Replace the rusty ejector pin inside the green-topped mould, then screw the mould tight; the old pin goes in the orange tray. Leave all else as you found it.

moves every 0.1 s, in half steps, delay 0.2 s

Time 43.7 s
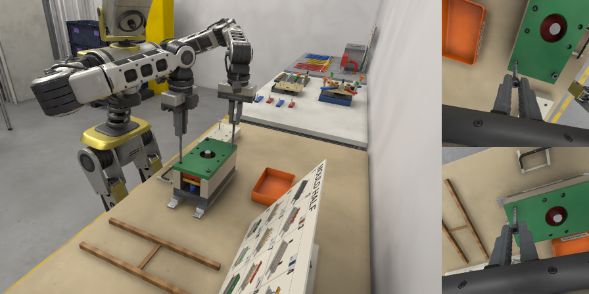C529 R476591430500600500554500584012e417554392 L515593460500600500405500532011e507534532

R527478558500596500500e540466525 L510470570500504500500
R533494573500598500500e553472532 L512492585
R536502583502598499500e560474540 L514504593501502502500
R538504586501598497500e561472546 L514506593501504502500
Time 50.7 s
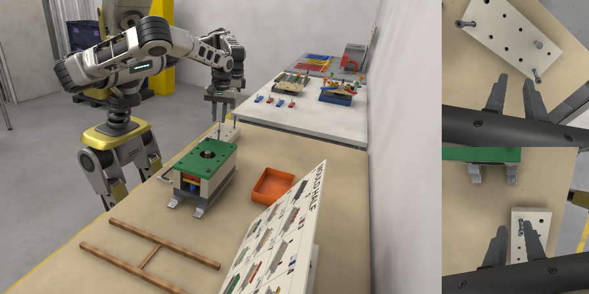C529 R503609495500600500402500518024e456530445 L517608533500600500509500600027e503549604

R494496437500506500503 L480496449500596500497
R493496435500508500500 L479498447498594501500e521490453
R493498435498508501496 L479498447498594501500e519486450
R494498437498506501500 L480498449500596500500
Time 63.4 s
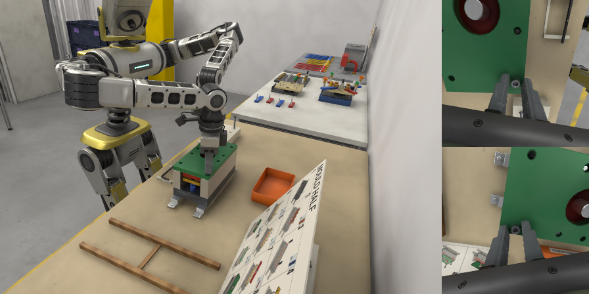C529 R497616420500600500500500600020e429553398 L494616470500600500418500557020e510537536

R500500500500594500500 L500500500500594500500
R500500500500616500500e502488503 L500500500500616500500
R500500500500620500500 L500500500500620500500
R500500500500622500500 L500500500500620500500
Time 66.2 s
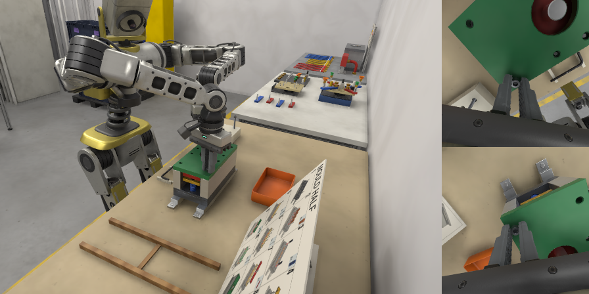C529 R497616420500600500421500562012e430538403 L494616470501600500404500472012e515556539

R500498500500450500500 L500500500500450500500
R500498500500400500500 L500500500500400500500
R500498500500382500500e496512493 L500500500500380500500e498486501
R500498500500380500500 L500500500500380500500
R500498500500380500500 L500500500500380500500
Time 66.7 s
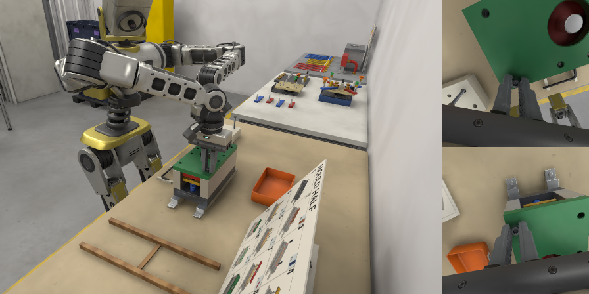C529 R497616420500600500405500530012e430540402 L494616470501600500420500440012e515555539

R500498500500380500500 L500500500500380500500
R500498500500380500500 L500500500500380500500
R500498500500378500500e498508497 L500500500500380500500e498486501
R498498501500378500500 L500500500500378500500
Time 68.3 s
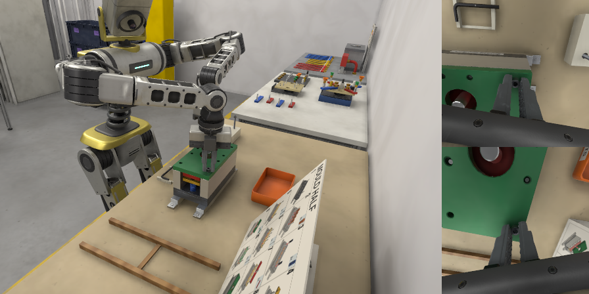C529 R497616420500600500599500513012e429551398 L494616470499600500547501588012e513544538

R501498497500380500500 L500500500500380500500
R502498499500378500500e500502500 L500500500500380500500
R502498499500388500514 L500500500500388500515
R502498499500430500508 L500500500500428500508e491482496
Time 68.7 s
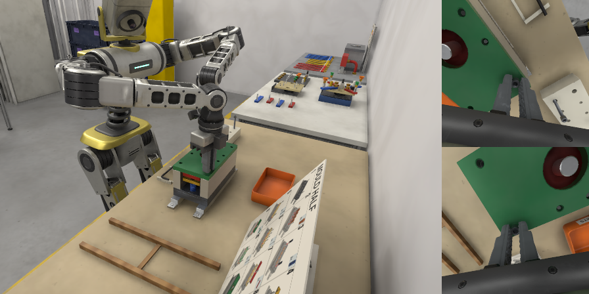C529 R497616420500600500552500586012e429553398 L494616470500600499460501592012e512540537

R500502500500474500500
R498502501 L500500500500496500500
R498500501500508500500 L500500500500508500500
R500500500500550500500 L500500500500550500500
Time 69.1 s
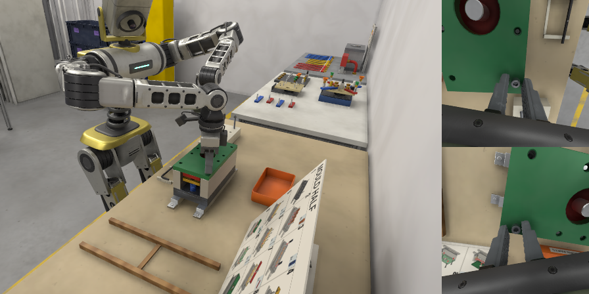C529 R497616420500600500500500600020e429553398 L494616470500600500419501558020e510537536

R500500500500594500500 L500500500500594500500
R501500502500616500500e502488503 L500500500500616500500
R501500502500620500500 L500500500500620500500
R500500500500622500500 L500500500500622500500
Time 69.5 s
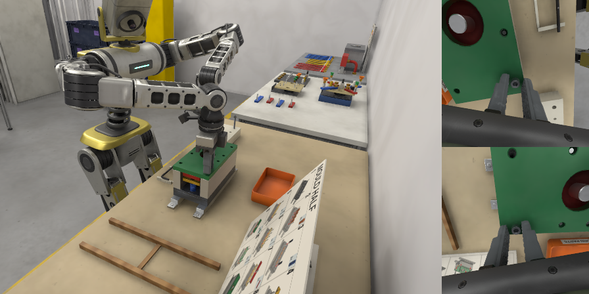C529 R497616420500600500535500594020e429553398 L494616470500600499444501583020e511539537

R500500500500622500500 L500500500500622500500
R500500500500620500500 L500500500500620500500
R500500500500620500500e499486503 L500500500500620500500e504512500
R500500500500620500500 L500500500500620500500
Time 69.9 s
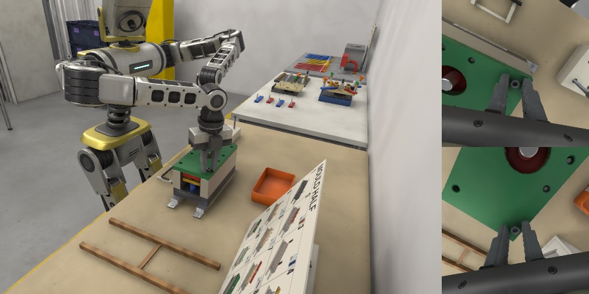C529 R497616420500600500595500531020e429551399 L494616470499600500530500596020e513544538

R500500500500620500500 L500500500499620498500
R500500500500620500500 L501502502500620500500
R500500500500622500500 L500500500500622500500
R500500500499622498500e500484504 L500500500500622500500
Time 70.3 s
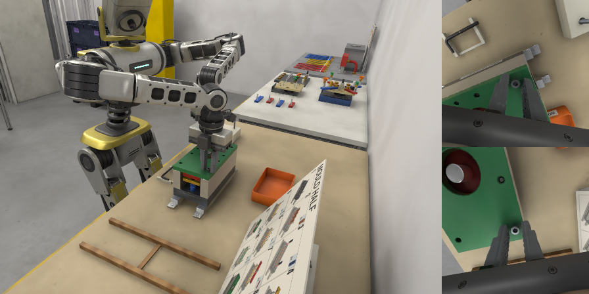C529 R497616420499600500584501446020e429549399 L494616470500600500593500537020e514547538

R500500500500620500500 L500500500500620500500
R501498502500620500500 L500500500500620500500e501504502
R500500500500622500500 L500500500500622500500
R498500501500620500500 L500500500500622500500
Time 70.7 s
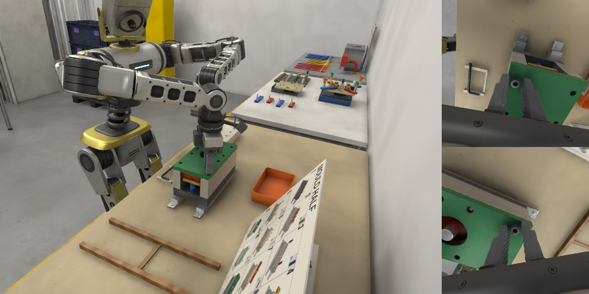C529 R497616420500600500510500400020e429546400 L494616470500600500587500451020e515551538

R500500500500620500500e501482506 L500500500500620500500
R502500499500620500500 L500500500500620500500
R500500500500622500500 L500500500500620500500
R500500500500622500500 L500500500500620500500
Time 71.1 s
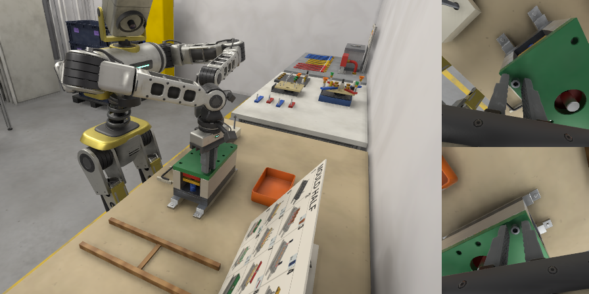C529 R497616420500600500429500430020e429544401 L494616470500600500516500401020e515552539

R500500500500620500500 L500500500500622500500
R500500500500620500500e504478511 L500500500500622500500
R500500500500612500480 L500500500500612500480
R500498500500572500500 L500500500500570500500
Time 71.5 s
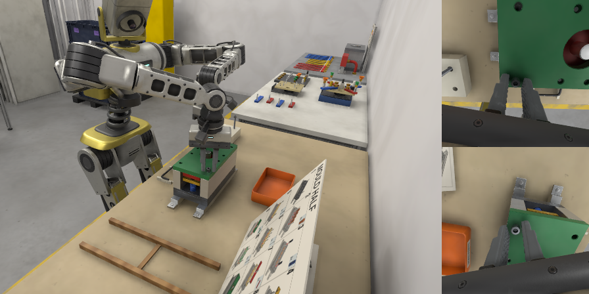C529 R497616420500600500401500512020e430541402 L494616470500600500433500426020e515555539

L500500500500526500500
R499500498500504500500
hold
hold
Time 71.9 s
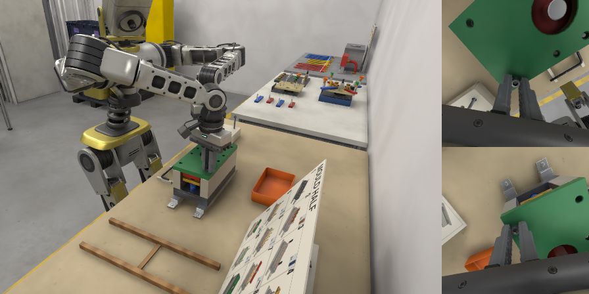C529 R497616420500600500421500562012e430538404 L494616470500600500404500471012e516556539

R500500500500450500500 L500500500500450500500e498492497
R500498500500400500500 L500500500500400500500
R500498500500380500500 L500500500500382500500
R500498500500380500500 L500500500500380500500
R500498500500380500500 L500500500500378500500e497484499
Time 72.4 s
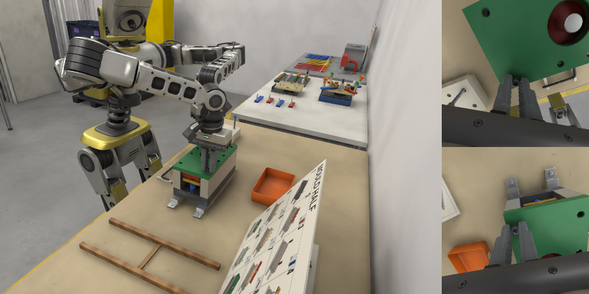C529 R497616420500600500405500530012e430540403 L494616470500600500420500440012e515555539

R500498500500380500500 L500500500500380500500
R500498500500380500500e500512496 L501500502500380500500
R500498500500378500500 L501500502500378500500
R500498500500378500500 L501500502500378500500
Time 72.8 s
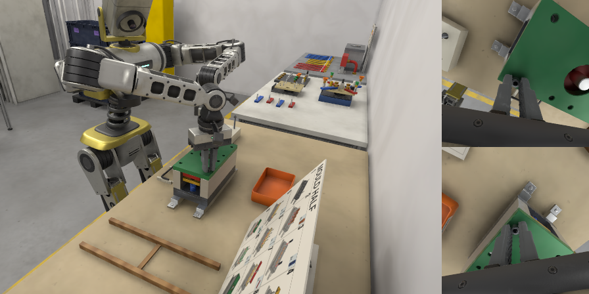C529 R497616420500600500417501445012e429544401 L494616470500600500497500400012e515553539

R500498500500380500500 L501500502500380500500
R500498500500380500500e499506498 L501500502500380500500
R500498500499380498500 L501500502501380502500
R500498500499378498500 L501500502501378502500e495484496
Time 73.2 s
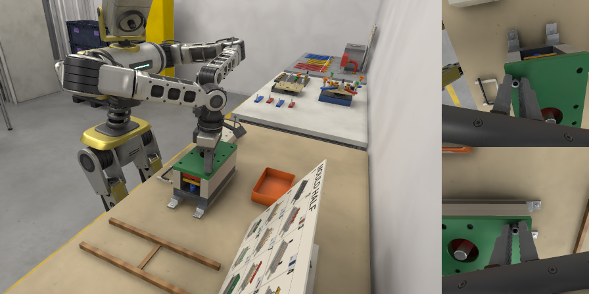C529 R497616420500600501491501400012e429547400 L494616470500600500576500435012e515551538

R500498500500378500500 L501500502502378499500
R500498500500380500500 L501500502502380499500
R500498500500380500500 L501500502500380500500
R500498500500380500500e503502501 L498500501500378500500
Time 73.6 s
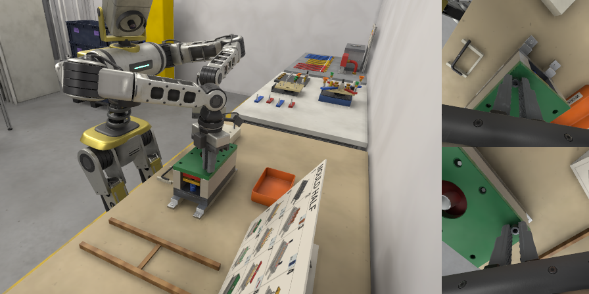C529 R497616420500600501572500431012e429549399 L494615470499600500598501519012e514548538

R500498500500378500500 L498500501500378500500
R500498500498378501500 L498500501500380500500e493478495
R500498500500380500500 L498500501501380502500
R500498500500380500500 L498500501501380502500
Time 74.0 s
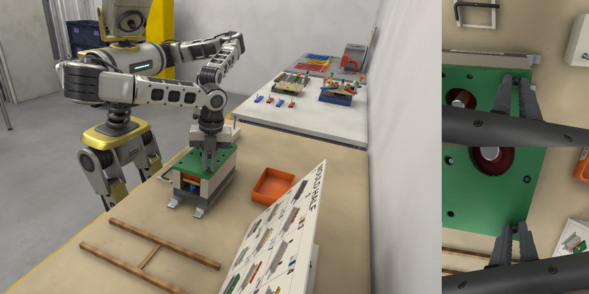C529 R497616420500600500599500513012e429550399 L494615470500600499546501589012e513545538

R500498500500380500500 L500500500500380500500
R500498500500378500500 L500500500500380500500
R500498500500386500514 L500500500500388500515e488474495
R500498500500428500508 L500500500500428500508
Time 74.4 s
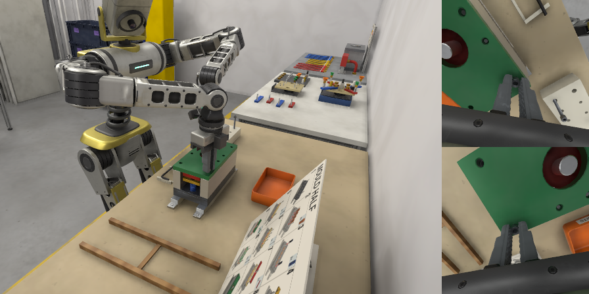C529 R497615420500600500552500585012e429552398 L494615470500600499460501592012e512541537

hold
R500502500 L500500500500496500500
R500502500500508500500 L500500500500508500500
R500500500500550500500e498490501 L500498500500550500500
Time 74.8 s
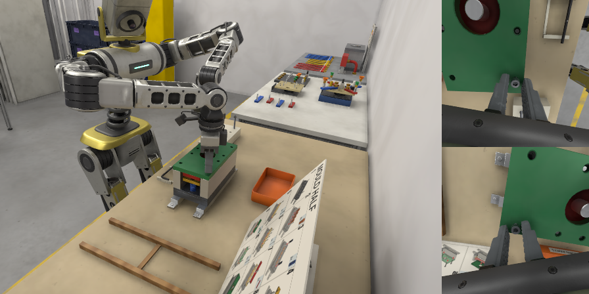C529 R497615420500600500500500600020e429554398 L494615470500600499418501558020e510537537

R500500500500596500500 L500498500500594500500
R500500500500616500500 L500500500500616500500
R500502500500620500500 L500502500500620500500
R500500500500620500500e499488503 L500500500500622500500
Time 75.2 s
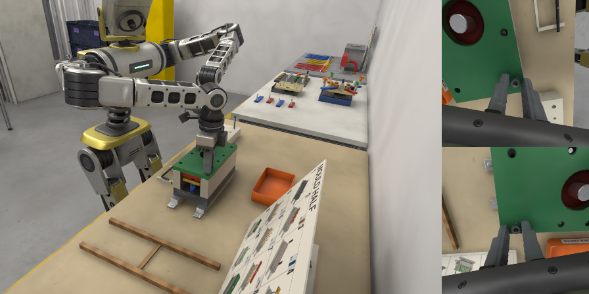C529 R497615420500600500535500594020e429552398 L494615470500600499444501583020e511539537

R500500500500620500500 L500500500500622500500
R500498500500622500500 L500500500500620500500
R500500500500622500500 L500500500500620500500
R500500500500620500500 L500500500500620500500e503508501
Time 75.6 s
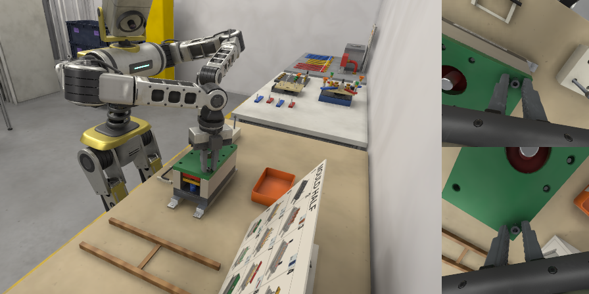C529 R497615420499600500595501532020e429551399 L494615470499600500530500596020e513544538

R501500502500620500500 L502500499499620498500
R498500501500620500500e499484503 L500500500500622500500
R498500501500620500500 L500502500500622500500
R500500500499622498500 L500500500500620500500
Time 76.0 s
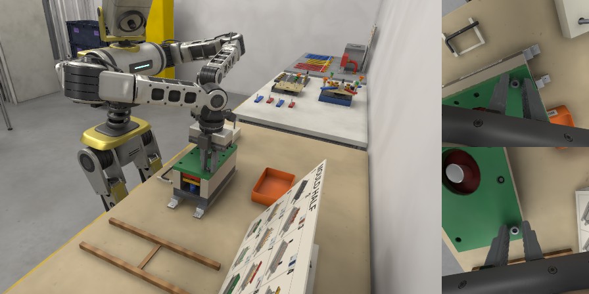C529 R497615420499600500584501446020e429549399 L494615470500600500593500537020e514547538

R500500500500622500500 L500500500500620500500
R500500500500620500500 L500500500500620500500
R502500499500620500500e501482506 L500500500500620500500
R500500500500620500500 L500500500500622500500
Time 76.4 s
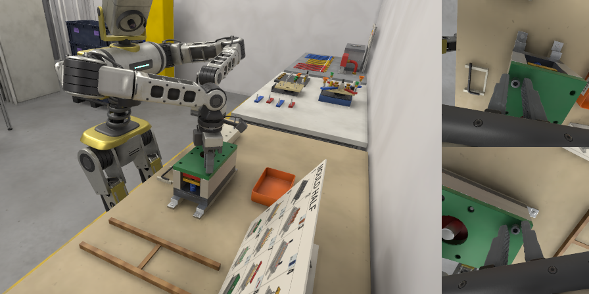C529 R497615420500600500510500400020e429547399 L494615470500600500587500451020e515550538

R500498500500622500500 L500500500500622500500
R500500500500622500500 L500500500500620500500
R500500500500620500500 L500500500500620500500
R500500500500620500500e503482510 L500500500500622500500e502502499
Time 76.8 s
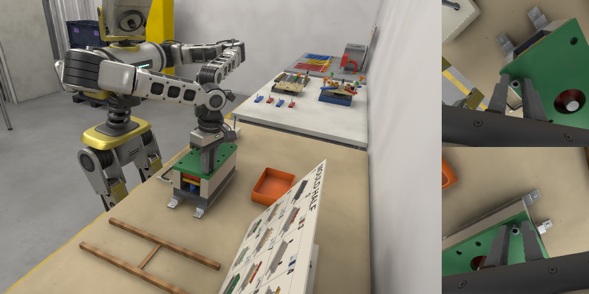C529 R497615420500600500428500430020e429544400 L494615470500600500515500401020e515553538

R500500500500620500500 L500500500500622500500
R500500500500620500500 L500500500500620500500
R500500500500612500480 L500500500500612500480
R500500500500572500500 L500500500500570500500
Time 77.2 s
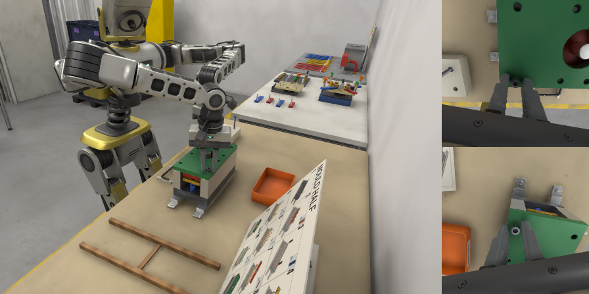C529 R497615420500600500401500512020e430540402 L494615470500600500432500426020e515554539

R500500500500528500500 L500500500500526500500
hold
hold
hold
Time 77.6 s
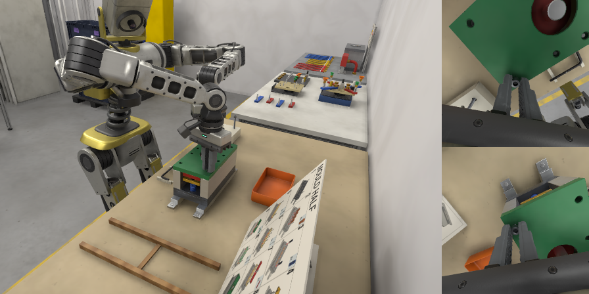C529 R497615420500600500422500562011e430539403 L494615470500600500404500471012e516556539

R500498500500450500500 L500500500500450500500
R500498500500400500500e497510495 L500500500500400500500
R500498500500380500500 L500498500500382500500e498484501
R500498500500380500500 L500498500500380500500
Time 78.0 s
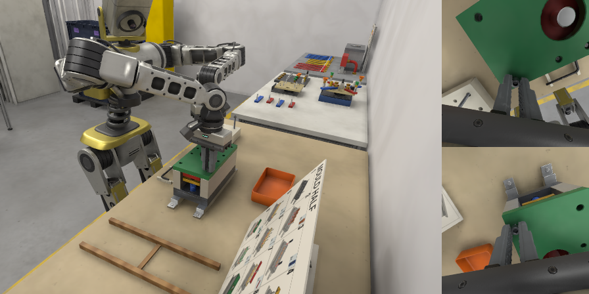C529 R497615420500600500409500541011e430539403 L494615470500600500414500449012e516556539

R500498500500380500500 L500498500500378500500
R500496500500378500500 L500498500500378500500
R500496500500378500500 L500498500500380500500
R500496500500380500500e498508497 L500498500500380500500
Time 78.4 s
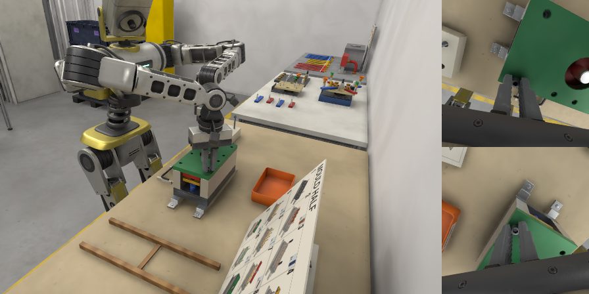C529 R497615420500600500411500455011e429543401 L494615470500600500486500401012e515553539

R500496500500380500500 L500496500500380500500
R500496500500380500500 L500496500500380500500e496484498
R500496500500380500500 L500496500500378500500
R500494500500378500500 L500496500500378500500
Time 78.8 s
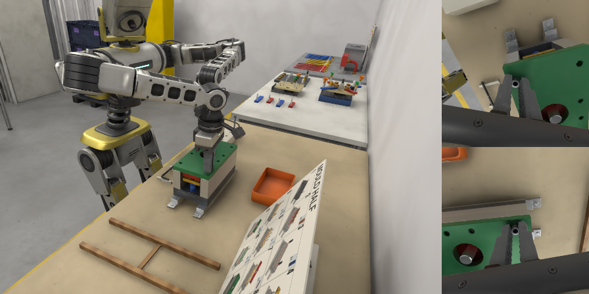C529 R497615420500600501480501402011e429545400 L494615470500600500568500427012e515552538

R500494500500378500500 L500496500500380500500
R500494500499380498500e498504497 L500494500500380500500e496480500
R499494498499380498500 L500494500500378500500
R499494498500380500500 L500494500500378500500
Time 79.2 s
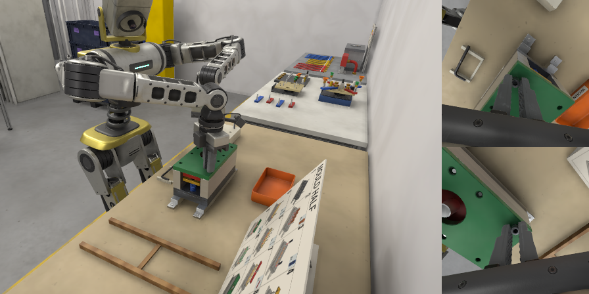C529 R497615420499600500564501423011e429549399 L494615470500600500600500508012e514549538

R499492498500380500500 L500494500500380500500
R499492498500378500500e500502500 L500494500500380500500
R499492498500378500500 L500494500500380500500e492474498
R500492500500380500500 L500492500500380500500
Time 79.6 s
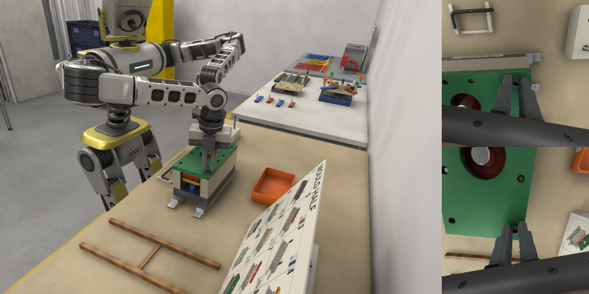C529 R497615420500600500600500502011e429551398 L494615470499600500556501583012e513546538

R500492500499380498500 L500492500500378500500
R500492500499380498500 L500492500500378500500
R500490500500378500500 L500492500500380500500
R500490500500386500500 L500492500500388500500
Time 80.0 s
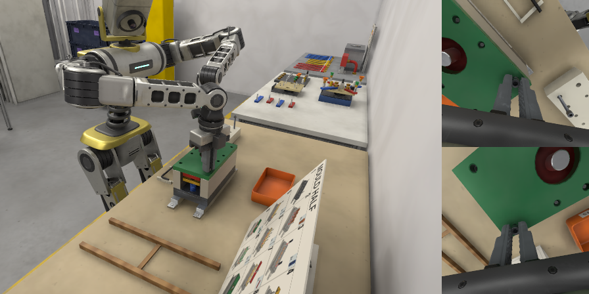C529 R497615420500600500561500579011e429552398 L494615470499600499470500595012e512541538

R500490500499430498500 L500496500502428499500
R498500501498474501500
R500504500 L499502503500496500500
hold
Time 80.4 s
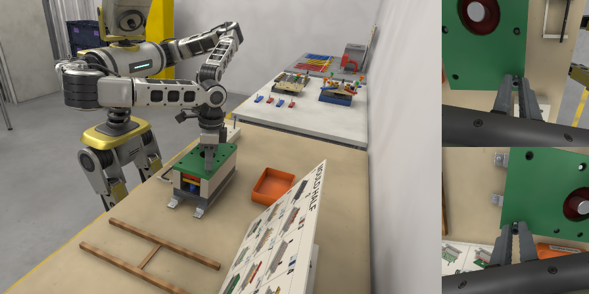C529 R497613420500600500501500600011e428553398 L494614470500600500419500558012e510537537

hold
hold
hold
R500488500 L500492500
R500474500502504499500e497480502 L500482500
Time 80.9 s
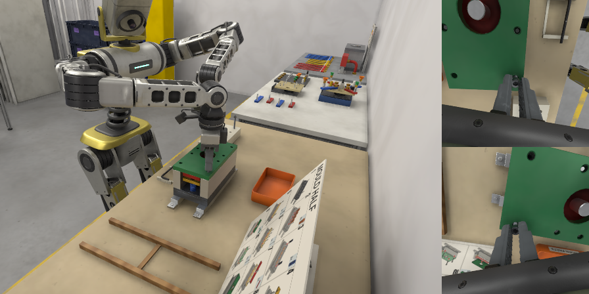C529 R497614420500600499500501600011e429553398 L494614470500600499418501558012e510537537

R500454500502522499500e495472503 L500468500
R500440500500544500500 L500458500
R498428501498568501500 L500446500500498500500
R498422501500586500500 L500436500
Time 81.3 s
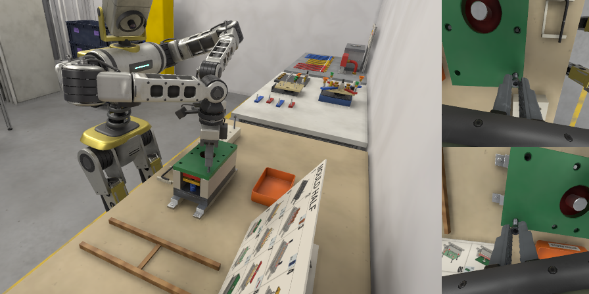C529 R497609420500600500507500600011e428550398 L494610470500600499418501558012e510535538

R499420503500592500500 L500430500500498500500
R501424509500594500500 L500430500500496500500
R502440527500594500500e505456520 L504430507
R500460548500592500500 L508436518501496502500
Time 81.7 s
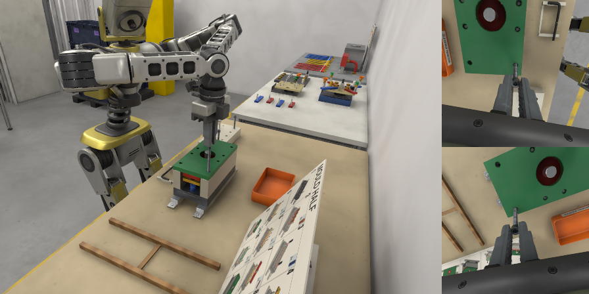C529 R497592420500600500561500579011e428543400 L494597470500600499418501557012e508530540

R499482574500592500500 L517456541
R500498592502594499500 L526478561502496499500e505486562
R499504599502594499500 L531494574e508494574
R498504600500594500500 L533500578500498500500e509504580
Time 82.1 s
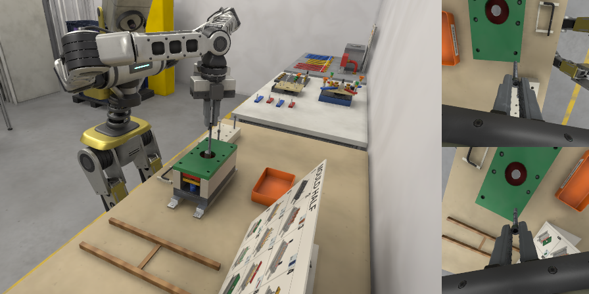C529 R496583430500600500597500523011e430535405 L496584474500600499416500555012e507525546

R498504600500594500500 L533504578500496500500
R499504599502596499500e529464550 L533506578
R499504599502596499500e528462557 L534506580
R499504599500594500500e530464564 L534504580500498500500
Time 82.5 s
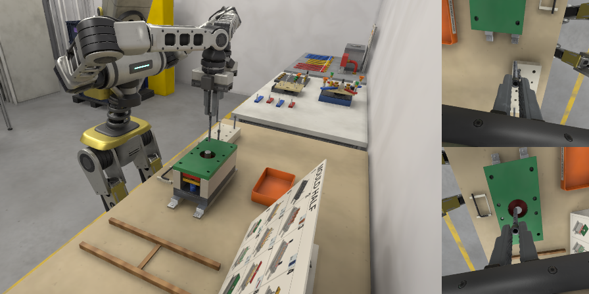C529 R496584452500600500589500455011e435529413 L502584491500600499415501552012e508525563

R499506599500594500500e528468569 L533504578500496500500
R499504599502596499500e524468574 L533506578503496501500
R498504598502596499500 L533506578503496501500
R498504598500594500500 L532508576
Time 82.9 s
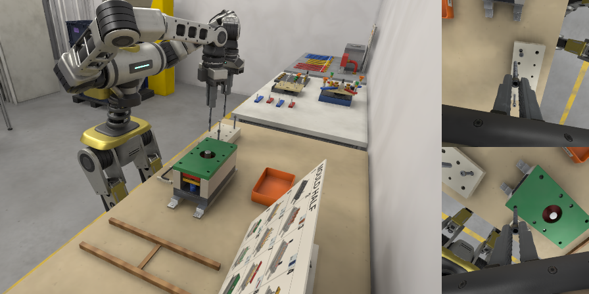C529 R496585473500600500539500408011e442521426 L509585508500600499414501551012e507530581

R498512593500594500500 L533518573500498500500
R499520586502594499500 L530532568500496500500
R499532570502594499500 L522546554502496499500
R500542556500594500500e507492572 L516554539502496499500
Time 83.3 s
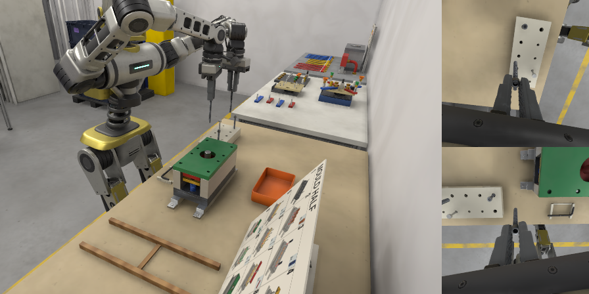C529 R495587494500600500470500405011e446515444 L516588524500600499413500549012e504537596

R501554541500594500500e511504556 L513560527
R501564530500592500500e526526525 L508564518500496500500
R499572522502590499500e534540506 L504564511
R498570517502584499500e531542505 L505556509
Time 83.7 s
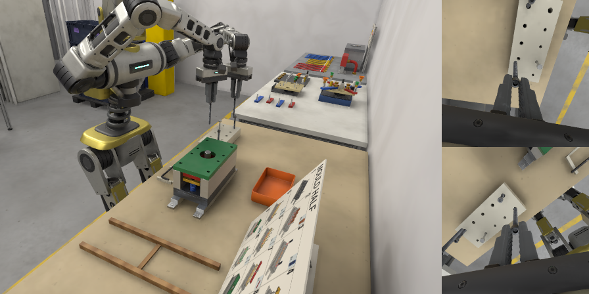C529 R495596507500600500416500446011e448514459 L520599534500600500412500547012e502545604

R500554512500564500500e521530509 L502540508499498498500
R500534507500542500500e515520505 L500522504
R500514504500522500500e507510500 L500510500
hold
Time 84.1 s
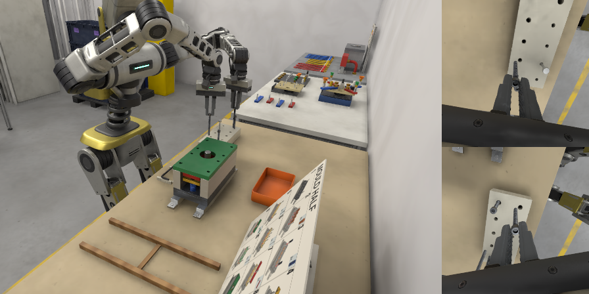C529 R494610511500600500400500502011e454522461 L521611536500600500411500545012e501550606

R500500500
hold
hold
R497502502 L497502502
R493506504 L493506504501500502500
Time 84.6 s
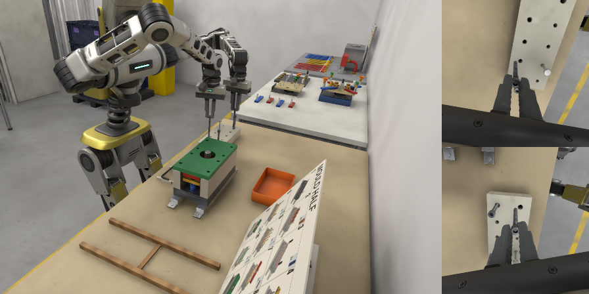C529 R494612512500600500401500512011e455524461 L521612536500600500411501545012e501550606

R491506505e502506496 L493508504
R492506502e506508494 L493506504
R492506502498500501500e505508497 L492506502
R491506505e504506500 L490508503
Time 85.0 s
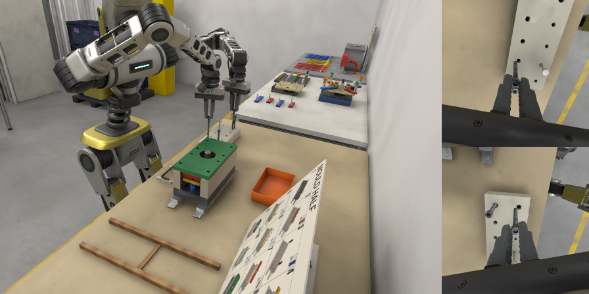C529 R493613512500600500401500512011e455524461 L520613537500600500411500545012e501550606

R493510504e503506501 L495510503
R498510501e503506501 L499510503
R500512500 L500510500
R501512502 L500510500
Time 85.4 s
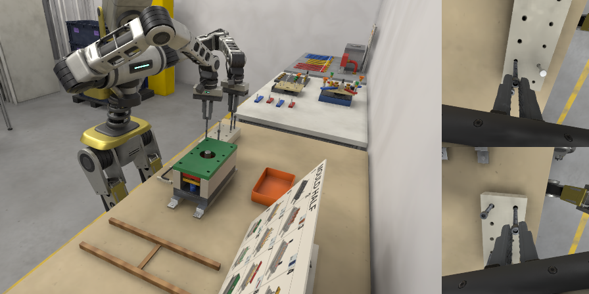C529 R492615513500600499401500512011e456525461 L518615537500600500411500545012e501551607

R500512500 L500512500
R502510499 L500512500
R500510500 L500512500
R500512500 L500512500
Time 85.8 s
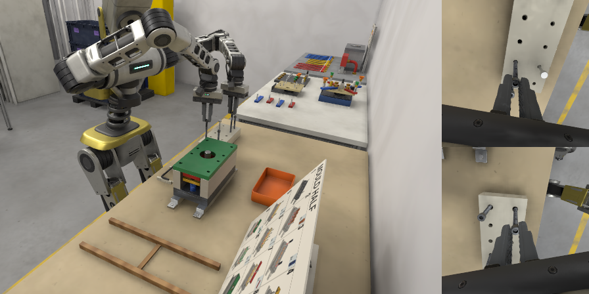C529 R492617513500600499401500512011e457527461 L518617538500600500411500545012e501552607

R500512500 L500512500
R500512500e506510494 L500510500
R500510500e508514493 L500510500
R500510500e506512494 L500510500
